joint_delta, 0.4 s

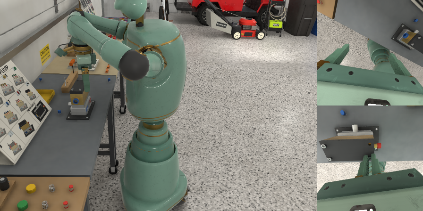R joints 115 20 -97 119 -107 97 69, 361 -34 1006, 0 0 -100, -2 -100 0, 9. L joints 141 65 -104 128 -103 122 -156, 350 271 1122, 0 0 -100, 5 -100 0, 110. Torso joints 294. Base. Camera 331 1276 1567, -24 -84 -49, -97 25 4

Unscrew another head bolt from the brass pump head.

R531495470501534460023498 B500500500
